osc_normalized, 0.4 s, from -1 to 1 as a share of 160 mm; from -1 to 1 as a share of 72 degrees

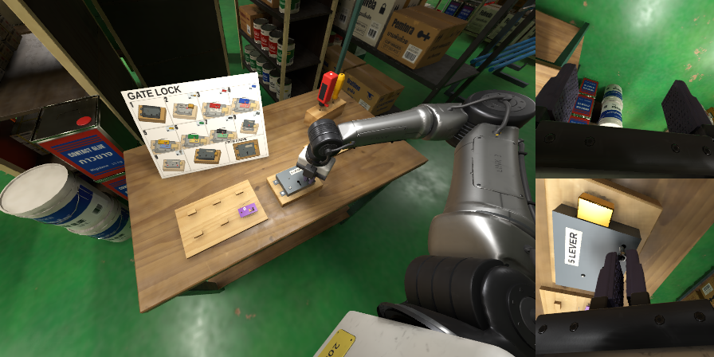R 368 -353 84, 0 0 -100, -96 -29 0, 8. L 46 519 444, 0 0 -100, 0 100 0, 94. Base. Head -39 58. Camera 213 -44 581, 41 -34 -85, -64 -77 0

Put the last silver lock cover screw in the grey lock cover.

[-0.005, 0.017, -0.015, 0.000, 0.000, 0.000, 1.00, 0.000, 0.000, 0.000, 0.000, 0.000, 0.000, -1.00, 0.000, 0.000, 0.000, 0.000, 0.000]
